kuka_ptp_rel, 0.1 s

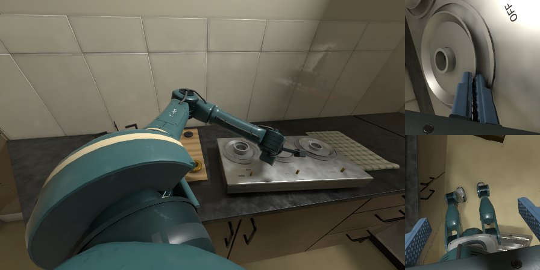R joints 140 21 -98 71 -47 115 -124, 403 -107 479, 0 0 -100, 0 -100 0, 110. L joints 93 57 -109 110 38 -65 -3, 562 304 94, 67 20 -71, -68 -20 -70, 4. Torso joints 409. Base. Head 60 34. Camera 73 77 495, 41 72 -56, 87 -50 0

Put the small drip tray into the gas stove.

L: PTP_REL {A1 -0.01, A2 -0.02, A3 0.00, A4 -0.05, A5 0.07, A6 0.03, A7 -0.05}
L: GRIP(18.8)
